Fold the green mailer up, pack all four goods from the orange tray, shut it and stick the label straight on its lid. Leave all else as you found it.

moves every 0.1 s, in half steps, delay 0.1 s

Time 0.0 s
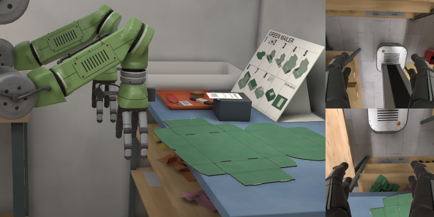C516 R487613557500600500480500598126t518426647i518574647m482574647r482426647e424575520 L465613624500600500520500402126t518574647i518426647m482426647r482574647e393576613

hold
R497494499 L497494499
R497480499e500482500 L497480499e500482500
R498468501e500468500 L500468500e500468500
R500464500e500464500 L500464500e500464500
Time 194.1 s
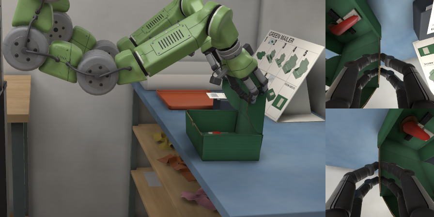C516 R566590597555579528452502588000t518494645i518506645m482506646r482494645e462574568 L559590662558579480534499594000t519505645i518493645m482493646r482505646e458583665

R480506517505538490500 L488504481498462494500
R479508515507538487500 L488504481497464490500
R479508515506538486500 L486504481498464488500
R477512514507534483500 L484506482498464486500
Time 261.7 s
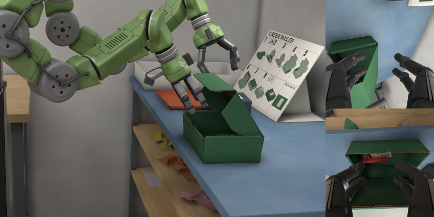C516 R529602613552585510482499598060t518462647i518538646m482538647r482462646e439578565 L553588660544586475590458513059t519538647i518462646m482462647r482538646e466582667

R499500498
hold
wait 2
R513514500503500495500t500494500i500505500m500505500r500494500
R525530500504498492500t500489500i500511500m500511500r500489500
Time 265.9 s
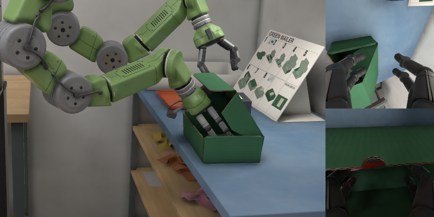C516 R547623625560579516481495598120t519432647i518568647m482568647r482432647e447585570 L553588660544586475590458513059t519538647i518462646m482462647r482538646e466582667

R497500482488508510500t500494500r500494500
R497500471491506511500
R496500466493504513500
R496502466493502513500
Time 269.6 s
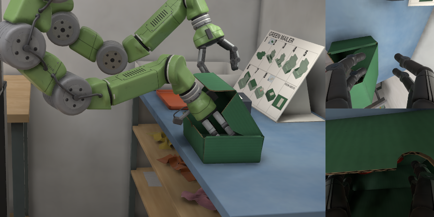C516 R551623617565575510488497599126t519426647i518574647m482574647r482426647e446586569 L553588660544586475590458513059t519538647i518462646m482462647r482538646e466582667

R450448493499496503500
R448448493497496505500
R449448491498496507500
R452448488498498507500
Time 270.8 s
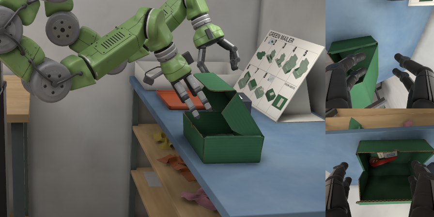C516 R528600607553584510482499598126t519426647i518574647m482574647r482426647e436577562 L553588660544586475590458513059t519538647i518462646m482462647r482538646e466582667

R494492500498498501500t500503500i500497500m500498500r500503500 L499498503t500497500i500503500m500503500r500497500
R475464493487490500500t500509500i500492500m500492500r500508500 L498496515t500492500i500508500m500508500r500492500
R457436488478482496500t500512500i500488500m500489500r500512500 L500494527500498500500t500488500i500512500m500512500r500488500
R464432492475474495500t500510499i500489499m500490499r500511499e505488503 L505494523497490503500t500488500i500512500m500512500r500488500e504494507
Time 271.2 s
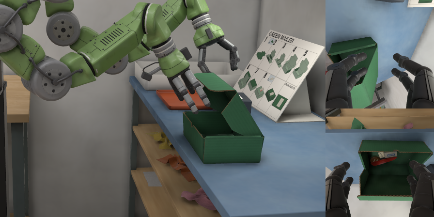C516 R524593605553585507476507597116t519434647i518566647m482566647r482434647e435575562 L554587663544586475590458514047t519531647i518468646m482468647r482532646e467581668

R485442498478468496500t500508499i500489499m500490499r500511499 L511496509496480508500t500489500i500512500m500512500r500488500e517488501
R501452502480464498500t500506500i500489500m500490500r500511500e527498521 L518500503495474510500t500492498i500511497m500512497r500489497e514490498
R505456503481464500500t500505500i500488500m500488500r500513500 L521502500495472512500t500498500i500501500m500501500r500499500e523488495
R508460504481464500500t500506500i500487500m500488500r500513500 L519502500495474512500t500498500i500502500m500503500r500498500
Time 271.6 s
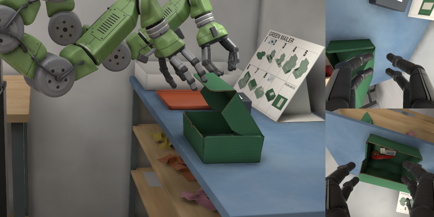C516 R523582606553584508454521586094t519443647i518553647m482554647r482447646e439574565 L557587664542588479589465530023t519520646i518481645m482481645r482519645e470579668

R510462505481466500500t500507500i500488500m500489500r500512500e531490520 L516500499495474510500t500488496i500516495m500517494r500484495e514490498
R514470506481466500500t500508500i500489500m500488500r500505500e521494514 L515500502495474510500t500499501i500500501m500501501r500500501e522488495
R519478509479466500500t500508500i500495500m500495500r500505500 L517498501495474510500t500495498i500507498m500507498r500493498
R524484509480466502500t500509500i500496500m500495500r500505500 L517500501495472510500t500507502i500492503m500491503r500508503
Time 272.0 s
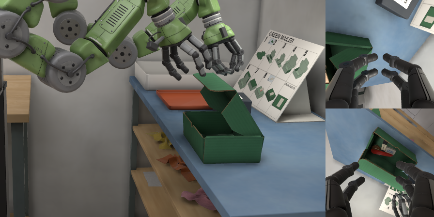C516 R526576607551586508434532568072t519452647i518540646m482541647r482457646e445571568 L561588665539591483584473547015t519516646i518485645m482486645r482515645e475576668

R526484509480466502500t500509500m500497500 L517500501495472510500t500504501
R524486509480464502500t500501500i500493500m500493500r500506500 L517500501495474510500m500494502
R524486509482464502500t500513499i500477496m500476496r500523496 L517500501495474510500
R524486509482466502500t500503500i500501500m500499500r500500501 L517502495495474510500
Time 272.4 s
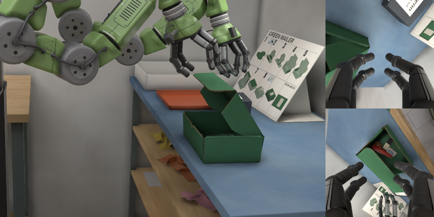C516 R532574609547588508419539544057t519459647i518532646m482533646r482466646e452568573 L565588665534593486575481564023t519520646i518481646m482481646r482519646e480573667

R526486509480466502500i500506501m500505500r500496501 L515504489496472508500
R528492508480466502500 L515506481496472508500
R533500506482466503500r500494500 L513508475496472508500
R537508505483464505500 L512510473496472508500
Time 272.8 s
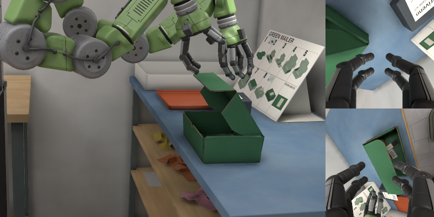C516 R538572611543590507410541517059t519462647i518538647m482537646r482463647e459564577 L569590662531595490561488578023t519520646i518480646m482480647r482519646e484571665

R539510504483464507500 L514510472495472506500
R540510506483466507500 L514508472495472506500
R537512505485468507500 L512508473497474505500
R518520503491478505500 L512508473498474507500
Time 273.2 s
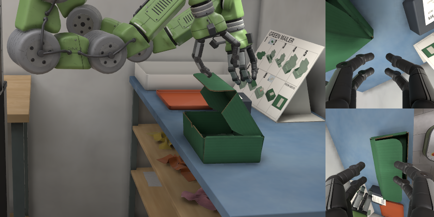C516 R547575612536593506407536489060t519462647i518538647m482538646r482462647e469562580 L572592657528596493545493589023t519520646i518480646m482480647r482519646e487570661

R498528501495492506500 L512508473496472508500
R487532498500500506500 L512508473495472506500
R484532497500500506500 L512508473495472506500
R484532497499500509500 L512508473495472506500
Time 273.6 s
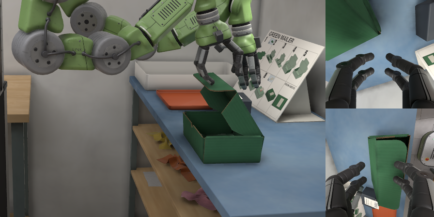C516 R546582612531595505406531485060t519462647i518538647m482538646r482462647e468564579 L575595651524597496526497596023t519520646i518480646m482480647r482519646e490567658

R484532497498500513500 L515508474495472506500
R484532497498500515500i500500499 L514512472496472508500
R484530497498500513500 L516514470498472507500
R485532498497500511500 L515522462498472507500
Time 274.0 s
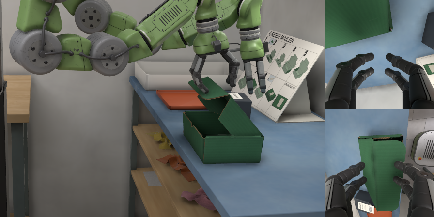C516 R543588612522598504404522484060t519462647i518538646m482538646r482462647e468563579 L579598646519598498506501600023t519520646i518480646m482480647r482519646e494563654

R482532497499500509500 L515528455500472506500
R482532497500500506500 L516532451500474506500
R484528497 L514532452501474504500
R489518499 L509520468501484502500
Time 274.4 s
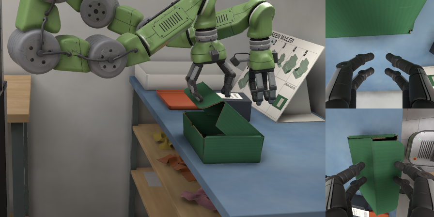C516 R540595611517599503403517484060t519462647i518538646m482538646r482462647e466566578 L583604636514599502487500599023t519520646i518480646m482480647r482519646e499557648

L500506487500494500500
hold
hold
hold
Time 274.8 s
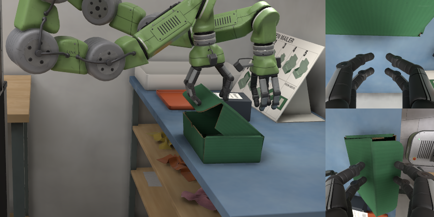C516 R539596611517599503403517484060t519462647i518538646m482538646r482462647e466566578 L583605634514599502484500599023t519520646i518480646m482480647r482519646e499556647

hold
L498498501
R496498501 L499498503
hold
hold
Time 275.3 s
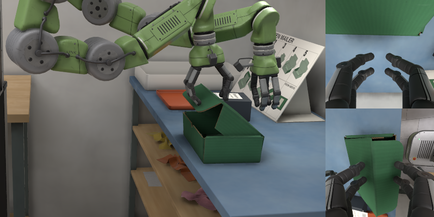C516 R539596611517599503403517484060t519462647i518538646m482538646r482462647e465566578 L583605635514599502484500599023t519520646i518480646m482480647r482519646e499556647

hold
L491524499
L485552498
L480568498
R500500500 L482562497
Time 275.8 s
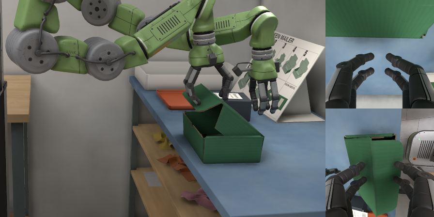C516 R539596611517599503403517484060t519462647i518538646m482538646r482462647e465566578 L582612634514599502484500599023t519520646i518480646m482480647r482519646e497561647

R503506501501500489500 L478542496
R504514501504500478500 L476522497
R504520501504500474500 L483506499
R506520500505500475500i500500501
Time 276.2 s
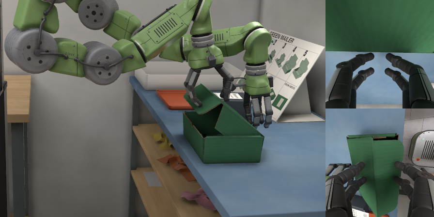C516 R540598612526596504405526484060t519462647i518538646m482539646r482462647e462573576 L578620634514599502484500599023t519520646i518480646m482480647r482519646e493566648

R509522501502500480500i500499501m500498501
R511524503502500487500
R511524503
R511522503i500498500m500497500
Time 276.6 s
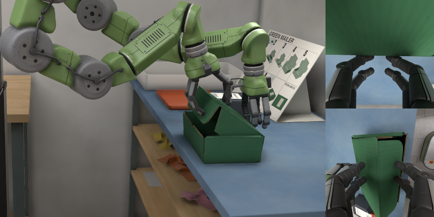C516 R543602612537593506409537485061t519462647i518539647m482539647r482462647e458579575 L578620634514599502484500599023t519520646i518480646m482480647r482519646e493566648

R507522502498500501500
R504524501499500503500i500497500 Li500499501
R500526500m500497499
R496524499501500502500m500496499
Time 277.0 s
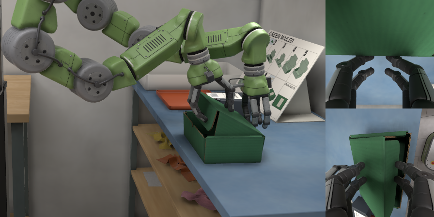C516 R544607612535593506408536485061t519462647i518539647m482539647r482462647e459580575 L578620634514599502484500599024t519520647i518480647m482480647r482519646e493566648

R492520500498500507500i500497500
R491516499497500511500
R494510500499500509500r500501500
R494506500i500496499
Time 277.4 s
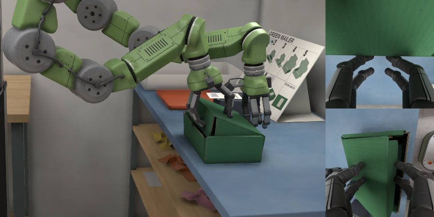C516 R543611612531595505406531484062t519461647i518539647m482539646r482460647e460580575 L578620634514599502484500599024t519520647i518480647m482480647r482519646e493566648

R487498500501500497500t500504500i500494499m500494500r500505500 Li500500499
R478490496501500496500t500507499i500490498m500490499r500510499
R472488496500500494500t500508499i500491499m500491499
R470492497500500494500t500508499i500492499m500492499r500510499 Li500499500
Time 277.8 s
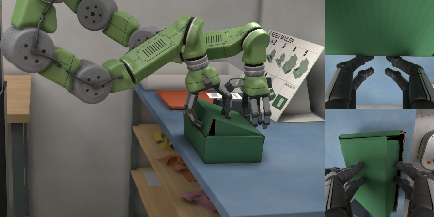C516 R540610611533594505407533485056t519463646i518535646m482535646r482464646e456581574 L578620634514599502484500599023t519520647i518481646m482480647r482519646e493566648

R469498495500500494500t500507499i500493499m500492499r500509499
R471498494501500496500t500506499i500493499m500493499r500509499
R480498498501500497500t500505499
Rt500502500i500498500m500497500r500505499
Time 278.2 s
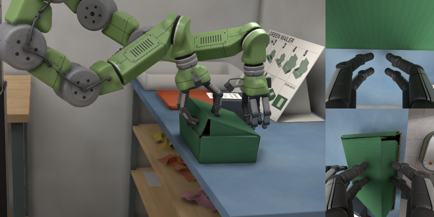C516 R535609610537593506409538485042t519470646i518528645m482528645r482469646e450582571 L578620634514599502484500599024t519520647i518480646m482480647r482519646e493566648

Ri500501501m500500501r500502500
Rt500499501i500502501m500502501r500501500
Ri500502501m500503501r500500501
R496506501501500497500i500502500
R496510499502500493500t500499500i500502500r500499500
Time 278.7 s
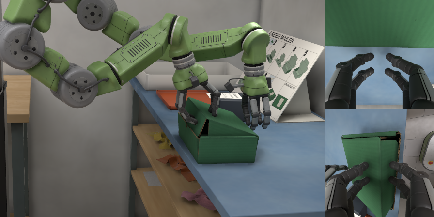C516 R534609610537593506409538485043t519470646i518528646m482529646r482469646e450582571 L578620634514599502484500599024t519520647i518480646m482480647r482519646e493566648

R494514500501500491500i500502500
R494516500500500492500t500499500m500501500
hold
Rm500501500
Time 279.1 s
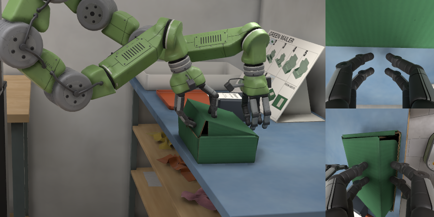C516 R534611610543590507411544485046t519468646i518530646m482530647r482468646e446585569 L578620634514599502484500599024t519520647i518480646m482480647r482519646e493566648

R498502501500500500500
Ri500501500
hold
R494500500499500504500i500501500 L496498499
R491498499500500506500r500499500
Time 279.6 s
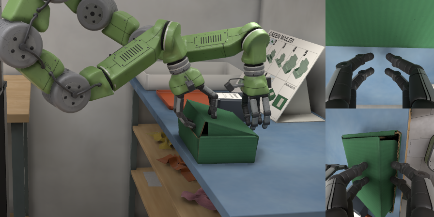C516 R534611610543590507411543485047t519468646i518531646m482530647r482467646e446585569 L577620634514599502484500599024t519520647i518480646m482480647r482519646e493566648

R489496499499500509500t500499500i500501500m500502500r500499500 L496498501
R487494500499500509500t500499500i500502500m500503500r500498500 L494498502
R487492500499500509500t500498500i500503500m500504500r500498500
R489494497499500509500t500495500i500507500m500508500r500495500 L494498500
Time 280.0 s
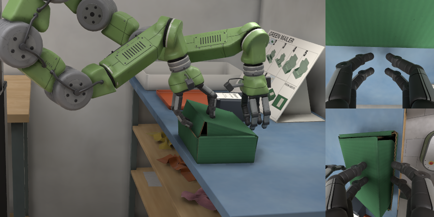C516 R531610610537593506409538485051t519465646i518532646m482533647r482465646e447583570 L577620634514599502484500599024t519520647i518480646m482480647r482519646e493567648

R491496499498500507500t500489500i500510500m500510500r500491500 L493498498
R494500500499500504500t500491500 L491500499
R496506499t500496500r500495500 L491500499
R496508499 L492498500
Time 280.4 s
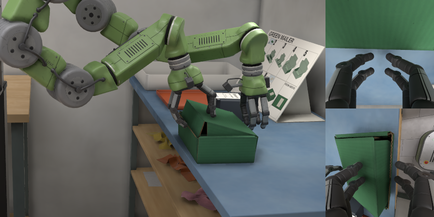C516 R530611610534594505407534485069t519456646i518541646m482542647r482457646e448582570 L576620633514599502484500599024t519520647i518480646m482480647r482519646e492568648

R494510500 L492498500
R494510500 L492498500
R494514500 L491498499
R494512500 L493498498
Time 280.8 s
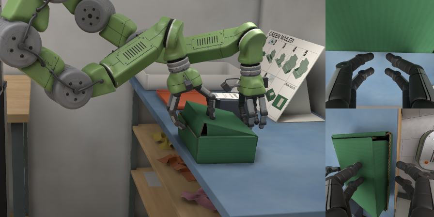C516 R530612610534594506407535485070t519456646i518542646m482542647r482456646e447583569 L575620633514599502484500599024t519520647i518480646m482480647r482519646e491569648

R494514500t500502500r500502500 L492498500
R496514499r500502501 L492498500
R496514499r500503501
R496512499t500503500
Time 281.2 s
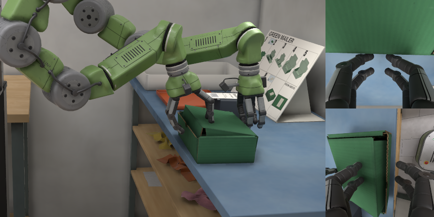C516 R529615610534594506407535485070t519456646i518542646m482542647r482456647e446584569 L574620633514599502484500599024t519520647i518480646m482480647r482519646e490570648

R496512499
R496512499
R496514501r500503500
R496514501t499501500
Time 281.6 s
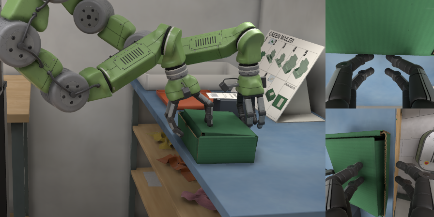C516 R529617610534594506407535485068t519458647i518542646m482542647r482456647e445585568 L574620633514599502484500599024t519520647i518480646m482480647r482519646e490570648

R496512501
R496510499r500504500
R498508501
R498506501
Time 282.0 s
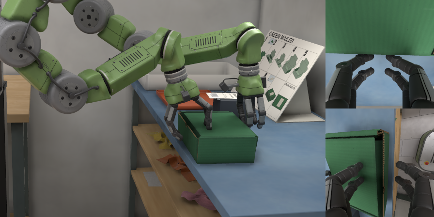C516 R528620610534594506407535485068t518458647i518542646m482542647r482456647e444585568 L574620633514599502484500599024t519520647i518480646m482480647r482519646e490570648

Rt501499500
Rr500504500
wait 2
R498498501 L500498492
R498490501 L502498479
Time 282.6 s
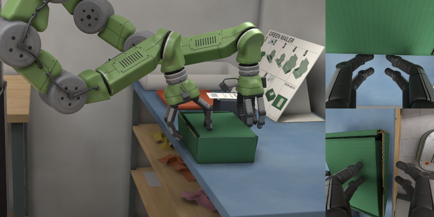C516 R528620610534594506407535485069t519457646i518542646m482542647r482457647e444585568 L574620633514599502484500599024t519520647i518480646m482480647r482519646e490570647

R507486502 L502498468
R520488504r500500499 L503498463
R526492504r500498500 L499498471
R522496504r500497500 L497498482
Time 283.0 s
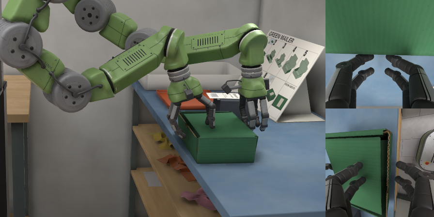C516 R532618610534594506407534485069t519457646i518542646m482542647r482459646e448584570 L575620626514599502484500599024t519520647i518480646m482480647r482519646e492567644

R515496502 L492498494
R507498502 L491496499
R503498503 L490496501
Ri500499501 L489498499
